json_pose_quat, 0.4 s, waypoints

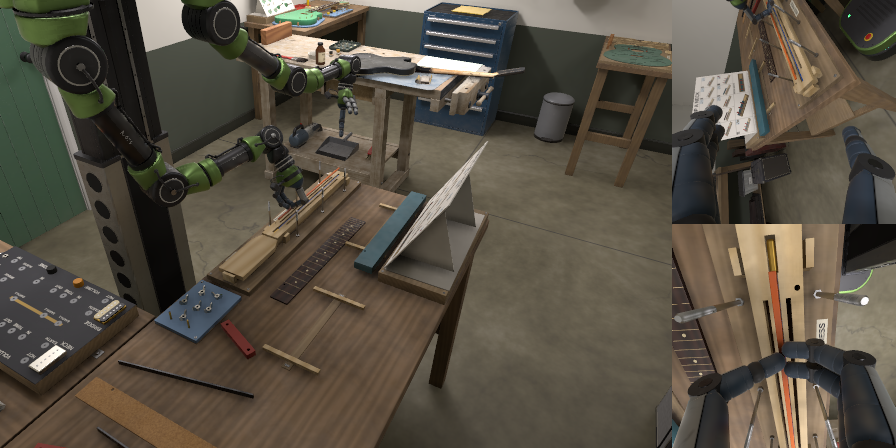R 310 241 937, 1 1 -100, -100 0 -1, 0, tips 0 -7 129, 12 7 130, -12 7 131. L 262 714 1049, 47 -71 -52, -47 30 -83, 126, tips 0 75 145, 12 -74 147, -12 -74 147. Base. Camera 1050 -846 1787, -38 73 -57, 88 48 2
{"right": {"position": [0.310, 0.241, 0.937], "rotation": [0.006, -0.707, 0.708, -0.002], "gripper": 0.000, "thumb": [0.000, -0.007, 0.129], "index": [0.012, 0.007, 0.130], "middle": [-0.012, 0.007, 0.131]}, "left": {"position": [0.262, 0.714, 1.049], "rotation": [0.083, -0.345, 0.801, -0.482], "gripper": 0.126, "thumb": [0.000, 0.075, 0.145], "index": [0.012, -0.074, 0.147], "middle": [-0.012, -0.074, 0.147]}, "base": [0.000, 0.000, 0.000]}

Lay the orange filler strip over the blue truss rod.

{"right": {"position": [0.311, 0.241, 0.932], "rotation": [0.006, -0.706, 0.708, -0.002], "thumb": [0.000, -0.005, 0.127], "index": [0.012, 0.004, 0.129], "middle": [-0.012, 0.004, 0.129]}, "left": {"position": [0.262, 0.715, 1.049]}}
